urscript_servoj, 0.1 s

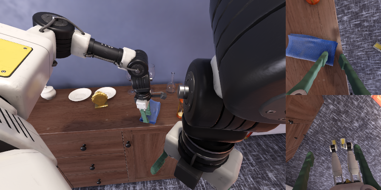R joints 153 -7 -89 112 -75 27 -147, 348 66 1057, 0 0 -100, 0 -100 0, 124. L joints -44 134 56 97 -58 0 75, 624 379 848, 17 -2 -99, -90 -41 -15, 35. Torso joints 390. Camera 203 56 1394, 61 51 -60, 64 -77 0
servoj([2.6692, -0.1268, -1.5485, 1.9518, -1.3028, 0.4786, -2.5624]) # right
rq_move(0) # right
servoj([-0.7717, 2.3454, 0.9764, 1.6928, -1.0131, 0.0037, 1.3047]) # left
rq_move(184) # left
set_torso([0.390])

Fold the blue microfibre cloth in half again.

servoj([2.6693, -0.1265, -1.5483, 1.9528, -1.3029, 0.4785, -2.5618]) # right
servoj([-0.7806, 2.3500, 0.9728, 1.6856, -1.0059, 0.0000, 1.3058]) # left
